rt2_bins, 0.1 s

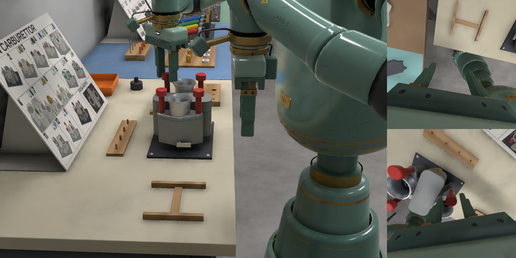R 390 -175 149, 0 0 -100, 46 -89 0, 38. L 325 246 193, 0 0 -100, -28 -96 0, 72. Base. Camera 590 1008 529, -20 -89 -40, -98 22 -1

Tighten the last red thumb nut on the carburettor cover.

0 128 128 128 128 128 128 166 128 128 128 128 128 128 89 128 128 128
